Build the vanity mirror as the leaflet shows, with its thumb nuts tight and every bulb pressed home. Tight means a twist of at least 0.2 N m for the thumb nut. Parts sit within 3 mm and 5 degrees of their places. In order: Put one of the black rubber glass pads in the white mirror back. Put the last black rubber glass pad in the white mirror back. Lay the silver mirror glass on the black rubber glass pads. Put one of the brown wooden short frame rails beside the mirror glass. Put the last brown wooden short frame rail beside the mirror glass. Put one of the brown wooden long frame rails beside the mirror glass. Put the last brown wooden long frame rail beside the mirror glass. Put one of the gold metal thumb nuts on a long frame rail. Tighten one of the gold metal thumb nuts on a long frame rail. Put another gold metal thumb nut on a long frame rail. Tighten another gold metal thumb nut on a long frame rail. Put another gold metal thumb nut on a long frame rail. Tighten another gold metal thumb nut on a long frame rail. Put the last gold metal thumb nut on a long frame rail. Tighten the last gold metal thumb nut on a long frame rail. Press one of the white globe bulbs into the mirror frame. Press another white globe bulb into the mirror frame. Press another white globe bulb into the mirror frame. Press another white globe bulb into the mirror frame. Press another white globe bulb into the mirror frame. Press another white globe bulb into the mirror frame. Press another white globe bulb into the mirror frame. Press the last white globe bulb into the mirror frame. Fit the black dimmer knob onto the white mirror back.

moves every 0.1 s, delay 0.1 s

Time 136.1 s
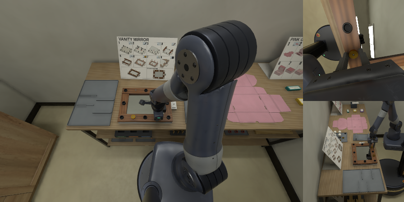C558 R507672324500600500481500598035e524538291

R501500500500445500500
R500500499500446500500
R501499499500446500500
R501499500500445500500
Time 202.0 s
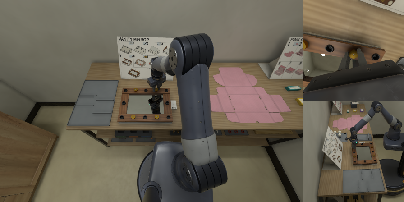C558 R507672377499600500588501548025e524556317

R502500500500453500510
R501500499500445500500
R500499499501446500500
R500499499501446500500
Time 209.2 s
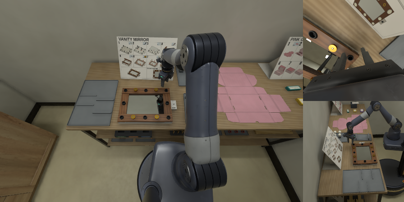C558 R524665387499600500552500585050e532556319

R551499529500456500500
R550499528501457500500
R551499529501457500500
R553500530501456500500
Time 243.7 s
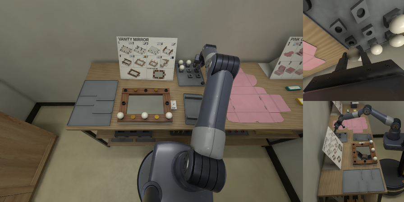C558 R593666436513588545404500527038e564581334

R453485472500497500500
R445494467500496500500
R443498465500496500500
R445500466499496500500
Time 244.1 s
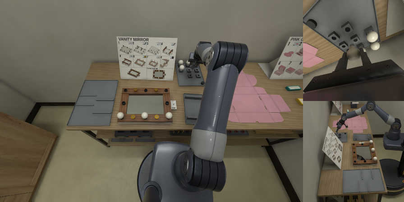C558 R575658425511588546403500523038e555564326

R443500465499496500500
R443500466500496500500
R442500467500496501500
R443500466499496501500
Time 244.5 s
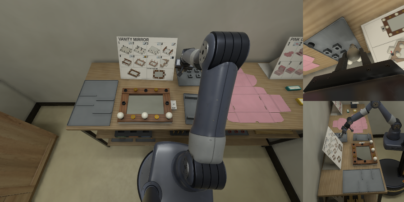C558 R550658410509588546402501517038e544553317

R443500464499495500500
R445500465500495500500
R445500466500496501500
R445499465500496501500
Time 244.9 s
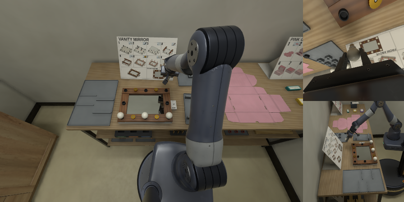C558 R525658395506588547401501511038e533547309

R445498465500496500500
R445498466499496500500
R444497466499496501500
R445498465500495501500
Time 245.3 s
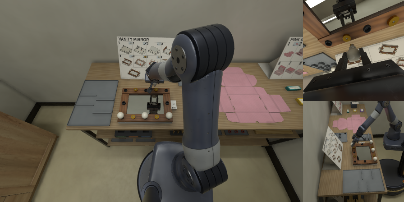C558 R501658380503588547400501505038e522543301

R443499464500495500500
R444500466499496500500
R443500466499496501500
R446500468500496501500
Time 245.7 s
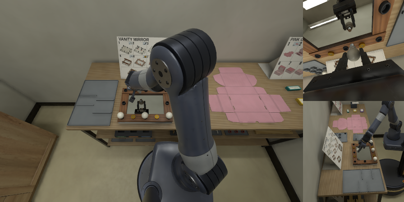C558 R476657365500588547400501499038e511543293

R452502471500496500500
R465507479
R479510486
R491507494500499501500
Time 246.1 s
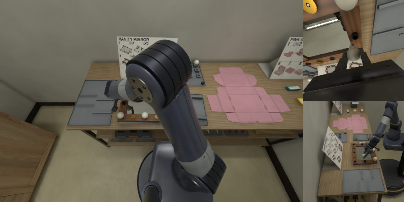C558 R455659353498588547400501494038e501545289

hold
hold
hold
hold
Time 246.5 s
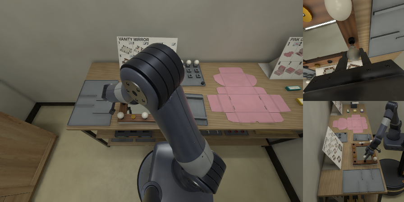C558 R453661351497588547400500493038e499546288

hold
R502500500
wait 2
R501499500
hold
R501501499
R500504499500500501500
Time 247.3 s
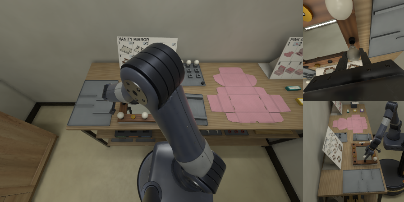C558 R453661352497588547400500493038e500546289

R499507499
R499507499
R499507499
R500508499
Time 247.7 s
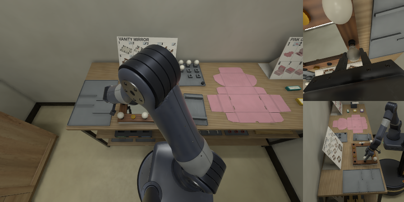C558 R452664351496588546400499493038e498548290

R501509499
R501510499
R501508500
hold
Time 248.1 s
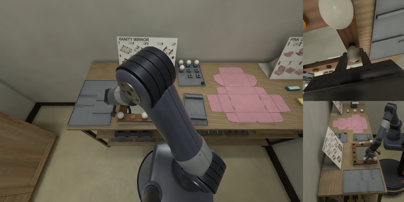C558 R452667351496588547400500493038e496549291

R501505499
R501503499
R501502499
hold
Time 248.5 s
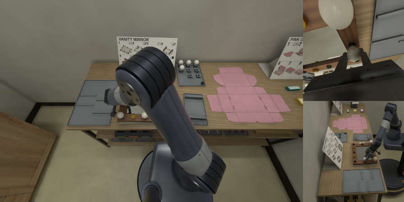C558 R452667351496588547400499493038e496549291

hold
R501502499499500500519
hold
hold
R501499500
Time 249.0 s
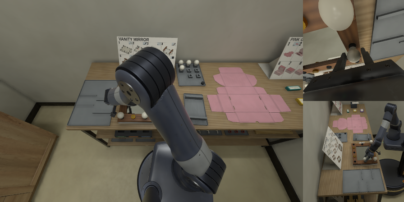C558 R452668351496589546400500493051e496550291

hold
hold
R501493500
R501482500
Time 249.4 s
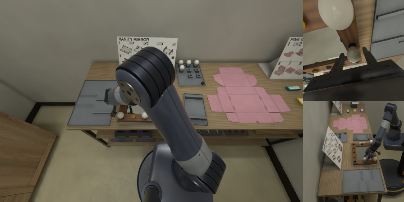C558 R452668351496589546400500493057e496550291

R504468502500499501500
R510456506
R522461515499498500500
R537482527499497499500
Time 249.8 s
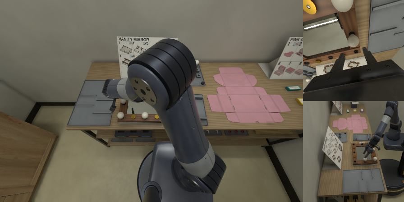C558 R455652354495589546400499491057e504543287

R548497535499496499493
R552499537500496500500
R552499537500496500500
R552500538499496499500
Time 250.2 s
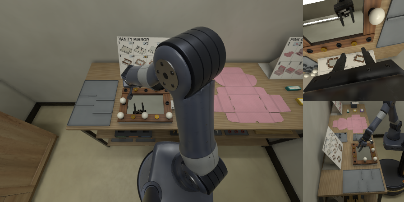C558 R476650368493589545401499486050e514540291

R552500538499496499500
R551500535500496500500
R552500535500496500500
R553500537500496499500
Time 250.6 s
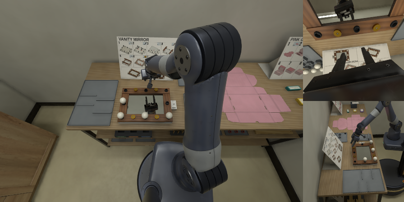C558 R498651385490590543402499480050e524542299

R554499539500495499500
R554499539499495499500
R553499537499496499500
R553500536500496499500
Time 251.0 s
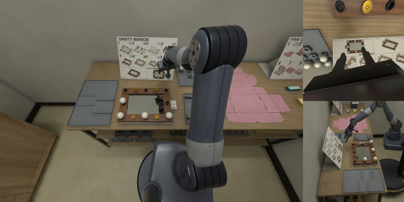C558 R521651402488591540404499473050e535547309

R554500536500496499500
R553500536500496500500
R552499537500496500500
R551499537500496499500
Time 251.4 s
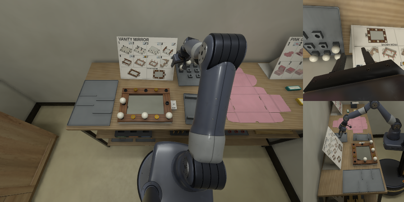C558 R544651419486591539406499467050e546556320

R544509532500497499500
R530527521500498500500
R517535511
R506531504
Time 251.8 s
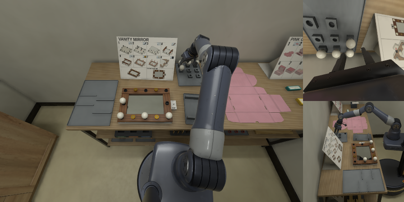C558 R561659431484592537407499462050e556572331

R500518500
R499507499
hold
hold
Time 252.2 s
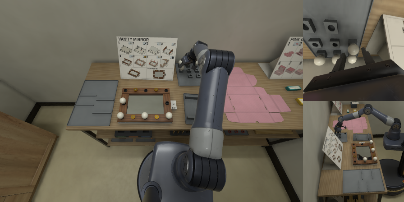C558 R561666432484591538407500463050e557577334

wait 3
R499499498
hold
R500499499
hold
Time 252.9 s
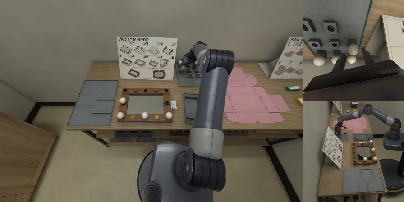C558 R561666432485591538407500463050e556577334

hold
R499508504500499500500
R497517508
R497520509
R498515508
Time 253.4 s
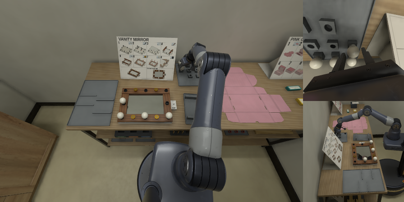C558 R560671434484591537408500462050e556581336

R499508504
hold
hold
R500498499501500499460
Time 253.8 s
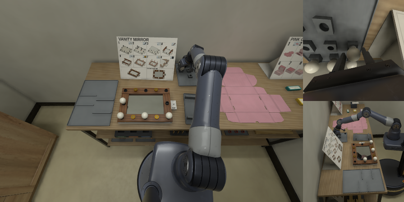C558 R560674436484591537408500462050e556586338

R500499499500500499460
R500499499500500500460
R501499499500500500460
hold
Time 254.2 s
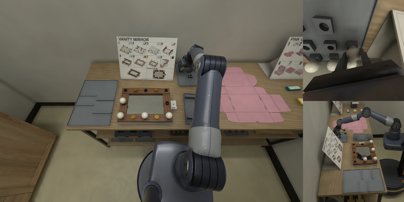C558 R560674436485591538408500462038e556586338

hold
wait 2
R500490499
R500479498
R499468495
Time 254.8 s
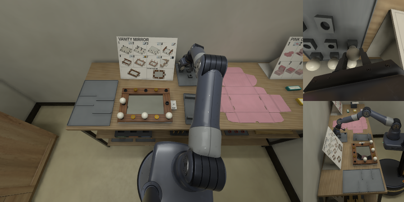C558 R560671436485591538408501462038e556585337

R496463489500499500500
R487471469500496500500
R478484450500494500500
R475493442500493500500
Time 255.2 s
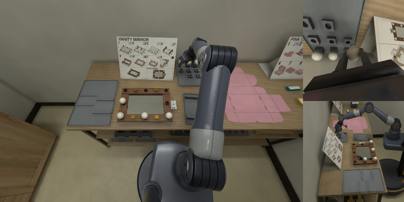C558 R556659427484591537409501458038e554572331

R474497440499492500500
R474499440499492501500
R474499440499493501500
R474500439499493500500
